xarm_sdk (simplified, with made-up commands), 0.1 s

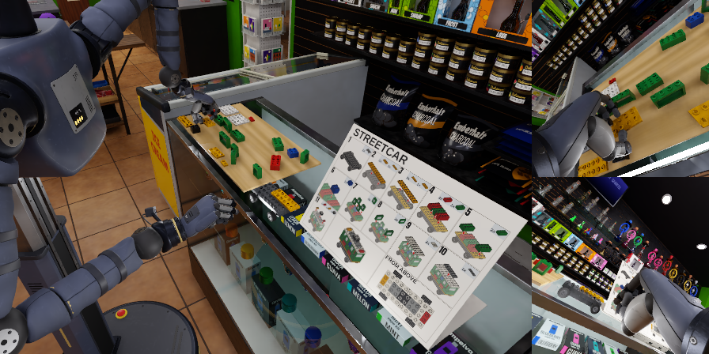R 450 -50 74, 78 37 -50, 45 21 87, 0, tips 21 44 80, 17 48 125, 6 43 74, -10 40 66, -22 39 60. L 322 489 57, 1 1 -100, -84 -55 -2, 15, tips 17 -25 107, 18 -67 108, 6 -44 69, -10 -41 61, -21 -40 55. Base. Camera 511 -748 674, 2 82 -58, 100 -3 0
right.set_servo_cartesian([450.3, -50.3, 73.6, 119.9, -0.1, 115.2])
right.set_gripper_position(0)
right.move_thumb(21.0, 44.0, 80.2)
right.move_index(17.3, 47.9, 124.6)
right.move_middle(5.7, 43.2, 74.5)
right.move_ring(-10.2, 40.0, 65.9)
right.move_little(-22.4, 39.1, 59.8)
left.set_servo_cartesian([321.6, 489.2, 57.2, -178.9, 0.2, -56.8])
left.set_gripper_position(131)
left.move_thumb(17.3, -25.3, 106.6)
left.move_index(17.8, -66.6, 108.4)
left.move_middle(6.3, -43.6, 68.7)
left.move_ring(-9.6, -40.8, 60.9)
left.move_little(-21.4, -40.4, 54.9)
base.move(0.0, 0.0, 0.0)

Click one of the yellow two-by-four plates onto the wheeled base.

right.set_servo_cartesian([450.2, -50.8, 73.9, 119.9, -0.1, 115.2])
right.move_thumb(21.1, 44.7, 79.9)
right.move_index(17.1, 47.1, 124.1)
right.move_middle(5.7, 43.2, 74.4)
right.move_ring(-10.2, 40.1, 65.6)
right.move_little(-22.3, 39.1, 59.8)
left.set_servo_cartesian([321.6, 488.8, 58.5, -178.9, 0.2, -58.3])
left.set_gripper_position(102)
left.move_thumb(17.5, -26.5, 105.2)
left.move_index(18.3, -63.0, 106.9)
left.move_middle(6.3, -43.7, 69.1)
left.move_ring(-9.6, -40.9, 60.8)
left.move_little(-21.2, -39.9, 55.1)
